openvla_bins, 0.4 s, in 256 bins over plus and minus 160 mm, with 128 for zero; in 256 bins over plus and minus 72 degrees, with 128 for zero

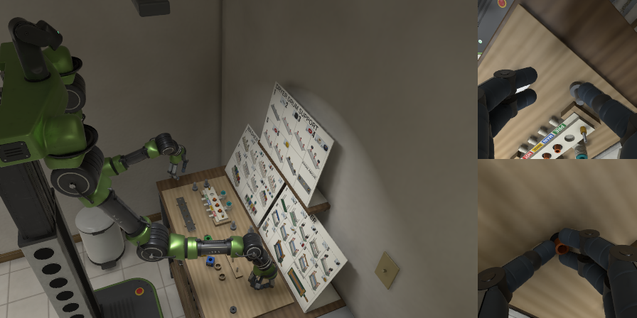R 81 495 1465, -15 73 67, -94 -32 14, 2, tips 0 -10 145, 12 10 146, -12 8 146. L -286 69 1805, -3 76 64, 54 -53 65, 39, tips 0 29 146, 12 -27 146, -12 -27 146. Base. Camera 1353, 4 -76 -65

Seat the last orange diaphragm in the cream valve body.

122 92 124 128 128 128 0 128 128 128 128 128 128 128 129 129 128 128 128 128 128 128 79 128 128 128 128 128 128 128 128 128 128 128 128
